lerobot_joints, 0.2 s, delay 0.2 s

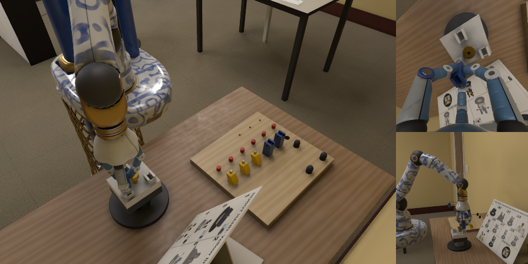R joints 16 23 -11 104 3 54 -59, 460 -190 165, -2 -2 -100, 86 52 -3, 17, tips 0 -19 146, 10 5 144, -16 9 145. Torso joints 570. Base. Camera 873 -322 704, -54 45 -71, 66 75 -2
{"j1.pos": 15.8, "j2.pos": 22.8, "j3.pos": -10.8, "j4.pos": 103.8, "j5.pos": 3.2, "j6.pos": 54.3, "j7.pos": -58.9, "grip.pos": 12, "thumb_x.pos": 0.0, "thumb_y.pos": -18.7, "thumb_z.pos": 145.5, "index_x.pos": 10.0, "index_y.pos": 5.4, "index_z.pos": 143.8, "middle_x.pos": -16.5, "middle_y.pos": 9.3, "middle_z.pos": 145.0, "t1.pos": 570.4, "forward.pos": 0.0, "left.pos": 0.0, "turn_left.pos": 0.0}

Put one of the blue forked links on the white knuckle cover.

{"j1.pos": 15.9, "j2.pos": 23.6, "j3.pos": -10.7, "j4.pos": 104.5, "j5.pos": 3.4, "j6.pos": 52.8, "j7.pos": -58.9, "grip.pos": 1, "thumb_x.pos": 0.0, "thumb_y.pos": -2.1, "thumb_z.pos": 137.0, "index_x.pos": 8.0, "index_y.pos": 3.3, "index_z.pos": 142.7, "middle_x.pos": -1.4, "middle_y.pos": -10.5, "middle_z.pos": 131.3, "t1.pos": 570.4, "forward.pos": 0.0, "left.pos": -0.1, "turn_left.pos": 0.0}
